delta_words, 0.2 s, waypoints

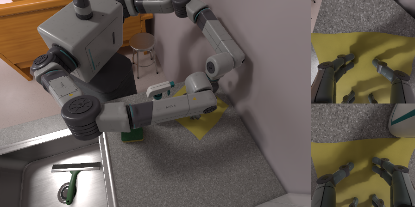R 145 675 305, 1 100 0, -73 1 69, 41, tips 0 -30 146, 12 29 146, -12 29 146. L 232 675 397, 0 100 0, 72 0 -69, 41, tips 0 30 145, 12 -28 146, -12 -29 147. Camera 1602, -1 88 47, 100 1 0

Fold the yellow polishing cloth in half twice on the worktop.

R down 3 tipaway 0 open 1t500502500i500499501m500499501 L right 1 down 3 tipaway 0 open 1t500498500i500501500m500502500
